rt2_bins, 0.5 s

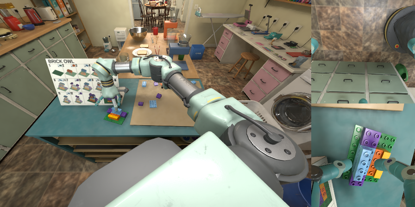R 556 -37 929, -18 10 -98, -45 87 17, 95, tips 0 -28 147, 24 14 147, -95 55 130. L 359 429 1095, 0 0 -100, 0 -100 0, 142, tips 0 82 147, 71 -41 147, -71 -41 147. Base. Head -32 50. Camera 92 -38 1432, 54 -34 -77, -53 -85 0

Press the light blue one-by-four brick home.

0 127 129 129 127 116 192 84 128 128 128 128 128 128 128 128 128 128 128 128 128 128 128 0 128 128 128 128 128 128 128 128 128 128 128 128 128 128
